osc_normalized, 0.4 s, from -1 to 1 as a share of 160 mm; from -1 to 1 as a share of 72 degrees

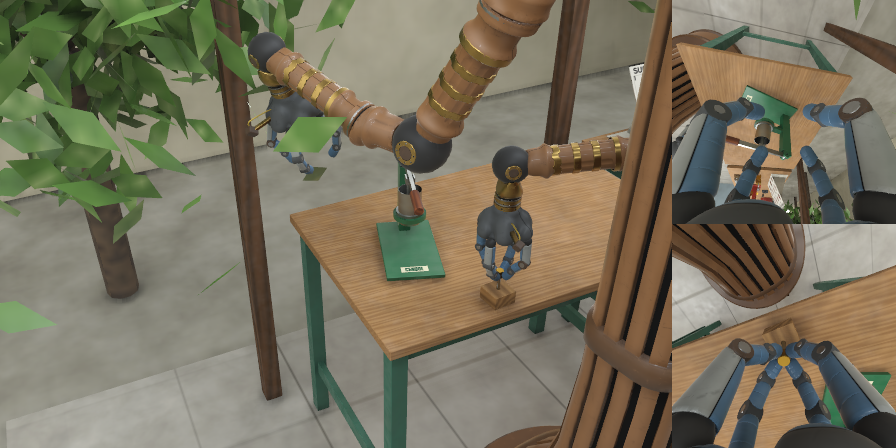R 315 42 868, 0 0 -100, 95 30 0, 13, tips 0 -17 178, 17 0 179, 0 16 178, -16 0 179. L 670 338 1118, 2 -33 -95, 67 71 -23, 80, tips 0 50 179, 50 -1 179, 0 -50 179, -50 0 179. Base. Camera -641 1019 1854, 74 -41 -54, -51 -86 -4

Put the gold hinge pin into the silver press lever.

[0.003, 0.000, 0.062, 0.000, 0.000, 0.000, 1.00, 0.000, 0.000, 0.000, 0.000, 0.000, 0.000, 0.000, 0.000, 0.000, 0.000, 0.000, 0.000, 0.000, 0.000, 0.000, 0.000, 0.000, 0.000, 0.18, 0.000, 0.000, 0.000, 0.000, 0.000, 0.000, 0.000, 0.000, 0.000, 0.000, 0.000, 0.000, 0.000, 0.000, 0.000]
